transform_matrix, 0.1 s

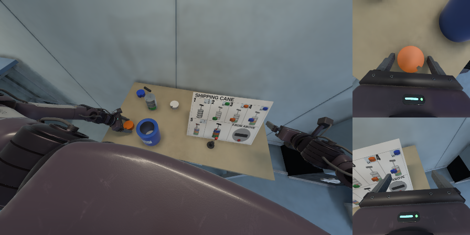R 513 -337 265, 77 0 -64, 0 -100 0, 110. L 334 470 21, 33 -34 -88, -72 -70 0, 88. Base. Camera 116 26 751, 47 19 -86, 37 -93 0
right matrix: 0.641 0.002 0.768 0.513 0.000 -1.000 0.002 -0.337 0.768 -0.001 -0.641 0.265; gripper: 0.110
left matrix: 0.612 -0.719 0.331 0.334 -0.631 -0.695 -0.343 0.470 0.477 0.001 -0.879 0.021; gripper: 0.088
base: 0.000 0.000 0.000

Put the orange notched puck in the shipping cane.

right matrix: 0.641 0.001 0.767 0.513 -0.001 -1.000 0.002 -0.337 0.767 -0.002 -0.641 0.265
left matrix: 0.673 -0.615 0.412 0.333 -0.526 -0.789 -0.318 0.470 0.521 -0.002 -0.854 0.021
